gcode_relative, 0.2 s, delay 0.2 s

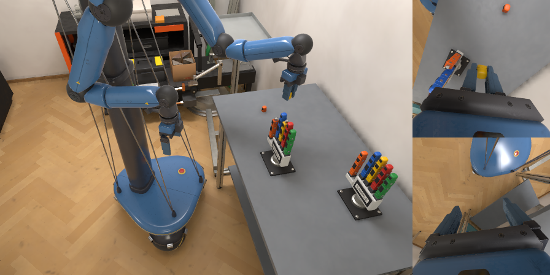R 210 -205 939, 0 0 -100, 0 100 0, 94. L 606 102 1034, 0 0 -100, 60 80 0, 23. Base. Camera 557 -914 1770, -20 67 -72, 96 29 1

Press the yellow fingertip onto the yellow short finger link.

T2 G91 G1 X3.3 Y-49.5 Z11.5 A0.4 B0.1 C-7.5 S0.1
